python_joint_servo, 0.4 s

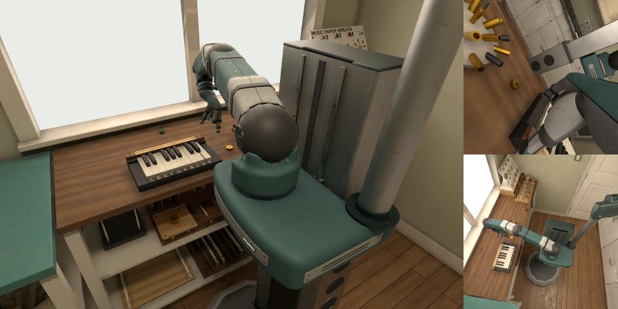R joints 102 74 39 111 152, -47 -533 89, 31 11 -94, -19 98 5, 70, tips 15 -13 123, 15 102 125, 6 44 74. Torso joints 648. Base. Camera 329 375 574, -39 -75 -54, -89 46 0
arm.servo_j([1.773, 1.295, 0.673, 1.937, 2.647])
arm.gripper.move(0.070)
arm.move_thumb(0.015, -0.013, 0.123)
arm.move_index(0.015, 0.102, 0.125)
arm.move_middle(0.006, 0.044, 0.074)
torso.move(0.648)
base.move(0.000, 0.000, 0.000)

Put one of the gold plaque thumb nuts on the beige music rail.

arm.servo_j([1.771, 1.294, 0.676, 1.936, 2.649])
arm.move_index(0.015, 0.106, 0.123)
base.move(-0.054, 0.000, -0.004)
